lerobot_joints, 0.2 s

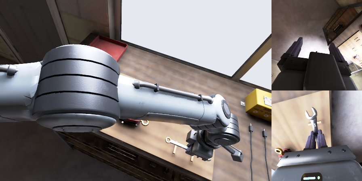R joints 12 105 -88 50 -23 52 7, 45 -890 73, 0 0 -100, -90 43 0, 13. L joints 129 -3 -115 66 -84 46 153, 527 -7 349, 0 0 -100, 0 -100 0, 94. Torso joints 547. Camera -86 -631 632, 57 -10 -82, -5 -99 9
{"right_j1.pos": 12.0, "right_j2.pos": 104.5, "right_j3.pos": -88.0, "right_j4.pos": 50.0, "right_j5.pos": -23.3, "right_j6.pos": 52.3, "right_j7.pos": 7.3, "right_grip.pos": 14, "left_j1.pos": 129.1, "left_j2.pos": -3.3, "left_j3.pos": -115.1, "left_j4.pos": 66.1, "left_j5.pos": -83.6, "left_j6.pos": 46.2, "left_j7.pos": 153.1, "left_grip.pos": 100, "t1.pos": 546.9}

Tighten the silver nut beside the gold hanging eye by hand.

{"right_j1.pos": 12.8, "right_j2.pos": 103.0, "right_j3.pos": -89.0, "right_j4.pos": 49.1, "right_j5.pos": -22.6, "right_j6.pos": 51.6, "right_j7.pos": 7.6, "right_grip.pos": 0, "left_j1.pos": 129.1, "left_j2.pos": -3.3, "left_j3.pos": -115.1, "left_j4.pos": 66.1, "left_j5.pos": -83.6, "left_j6.pos": 46.2, "left_j7.pos": 153.1, "left_grip.pos": 100, "t1.pos": 546.9}
